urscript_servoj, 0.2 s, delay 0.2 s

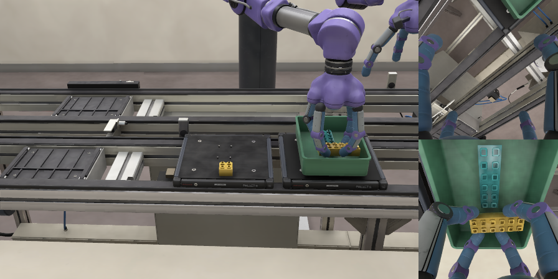R joints 66 -7 27 28 -106 18, 815 -183 89, 10 -4 -99, 93 36 8, 47, tips 0 -36 180, 44 5 181, 3 30 180, -27 3 180. L joints 60 -16 55 58 -156 145, 732 87 210, 0 0 -100, -37 -93 0, 195, tips 0 110 179, 110 0 179, 0 -110 179, -110 0 179. Camera 1652 -776 652, -83 28 -48, 34 94 -3
servoj([1.1533, -0.1160, 0.4658, 0.4879, -1.8489, 0.3180]) # right
rq_move(194) # right
set_thumb([0.000, -0.036, 0.180]) # right
set_index([0.044, 0.005, 0.181]) # right
set_middle([0.003, 0.030, 0.180]) # right
set_ring([-0.027, 0.003, 0.180]) # right
servoj([1.0396, -0.2773, 0.9683, 1.0081, -2.7167, 2.5265]) # left
rq_move(0) # left
set_thumb([0.000, 0.110, 0.179]) # left
set_index([0.110, 0.000, 0.179]) # left
set_middle([0.000, -0.110, 0.179]) # left
set_ring([-0.110, 0.000, 0.179]) # left

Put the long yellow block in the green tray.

servoj([1.1529, -0.1154, 0.4379, 0.4685, -1.8090, 0.3011]) # right
rq_move(218) # right
set_thumb([0.000, -0.022, 0.174]) # right
set_index([0.036, 0.008, 0.178]) # right
set_middle([0.008, 0.020, 0.176]) # right
set_ring([-0.014, -0.004, 0.175]) # right
